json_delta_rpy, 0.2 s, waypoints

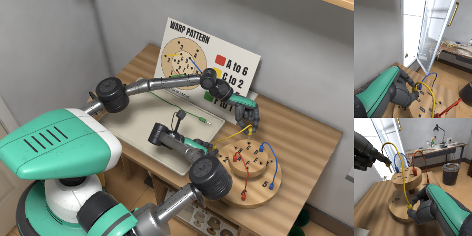R 540 -123 106, 75 -8 -66, -12 -99 0, 1, tips 15 36 124, 16 59 125, 7 45 63, -10 43 56, -22 42 51. L 623 -210 226, -33 -57 -76, -87 50 0, 2, tips 15 -35 124, 16 -59 125, 6 -45 62, -10 -43 56, -22 -42 51. Base. Camera -52 -639 1356, 38 45 -80, 72 -69 -5

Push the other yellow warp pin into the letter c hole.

{"right": {"position": {"x": 0.2, "y": -0.1, "z": -0.3}, "grip": 0.00, "thumb": {"thumb_x": 3.7, "thumb_y": 26.3, "thumb_z": -11.8}, "index": {"index_x": 4.8, "index_y": -26.3, "index_z": -12.2}, "middle": {"middle_x": -0.1, "middle_y": -0.3, "middle_z": 0.1}, "ring": {"ring_x": -0.1, "ring_y": 0.2, "ring_z": -0.1}, "little": {"little_x": 0.3, "little_y": 0.0, "little_z": -0.1}}, "left": {"position": {"x": 0.4, "y": -1.9, "z": -5.5}, "rotation": {"roll": 0.5, "pitch": 0.6, "yaw": 0.0}, "grip": 0.00, "thumb": {"thumb_x": 2.3, "thumb_y": -12.7, "thumb_z": -4.1}, "index": {"index_x": 2.1, "index_y": 13.4, "index_z": -4.9}, "middle": {"middle_x": 0.0, "middle_y": -0.1, "middle_z": 0.0}, "ring": {"ring_x": -0.1, "ring_y": -0.2, "ring_z": -0.2}, "little": {"little_x": 0.3, "little_y": 0.0, "little_z": 0.0}}, "base": {"forward": -0.1, "left": 0.0, "turn_left": 0.0}}
